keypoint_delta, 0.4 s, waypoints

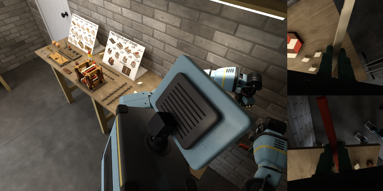R 546 858 413, 0 100 0, -52 0 -86, 11. L 549 824 656, -1 100 0, 16 0 -99, 11. Base. Camera 1076, 0 74 67, 100 0 0

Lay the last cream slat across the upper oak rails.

R500500500494499491506499509 L500500500498500512502500490 B496505510
